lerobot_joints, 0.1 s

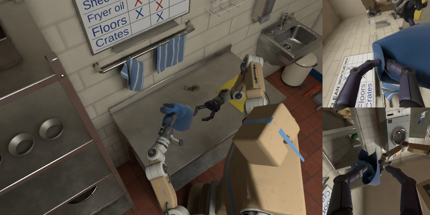R joints 153 86 129 119 61 45 -16, 275 -305 1139, 57 82 12, -82 53 22, 44, tips 0 -30 146, 0 30 146. L joints 74 1 -65 71 -30 33 55, 387 -194 1307, -23 -97 6, 14 -10 -99, 0, tips 0 22 145, 0 5 138. Torso joints 614. Camera 298 440 2299, 14 -55 -83, -98 -20 -3
{"right_j1.pos": 153.1, "right_j2.pos": 85.7, "right_j3.pos": 129.1, "right_j4.pos": 119.0, "right_j5.pos": 60.8, "right_j6.pos": 45.2, "right_j7.pos": -15.5, "right_grip.pos": 35, "right_thumb_x.pos": 0.0, "right_thumb_y.pos": -30.2, "right_thumb_z.pos": 145.9, "right_index_x.pos": 0.0, "right_index_y.pos": 30.0, "right_index_z.pos": 146.5, "left_j1.pos": 74.5, "left_j2.pos": 1.4, "left_j3.pos": -64.7, "left_j4.pos": 70.6, "left_j5.pos": -29.6, "left_j6.pos": 32.5, "left_j7.pos": 55.4, "left_grip.pos": 0, "left_thumb_x.pos": 0.0, "left_thumb_y.pos": 21.7, "left_thumb_z.pos": 145.2, "left_index_x.pos": 0.0, "left_index_y.pos": 5.4, "left_index_z.pos": 138.5, "t1.pos": 614.1}

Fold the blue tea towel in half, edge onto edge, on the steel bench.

{"right_j1.pos": 155.0, "right_j2.pos": 90.6, "right_j3.pos": 132.2, "right_j4.pos": 117.7, "right_j5.pos": 55.2, "right_j6.pos": 46.1, "right_j7.pos": -25.4, "right_grip.pos": 35, "right_thumb_x.pos": 0.0, "right_thumb_y.pos": -30.6, "right_thumb_z.pos": 145.3, "right_index_x.pos": 0.0, "right_index_y.pos": 30.6, "right_index_z.pos": 146.7, "left_j1.pos": 74.5, "left_j2.pos": 1.4, "left_j3.pos": -64.7, "left_j4.pos": 70.6, "left_j5.pos": -29.6, "left_j6.pos": 32.6, "left_j7.pos": 55.3, "left_grip.pos": 0, "left_thumb_x.pos": 0.0, "left_thumb_y.pos": -4.3, "left_thumb_z.pos": 133.1, "left_index_x.pos": 0.0, "left_index_y.pos": 26.1, "left_index_z.pos": 124.9, "t1.pos": 614.1}
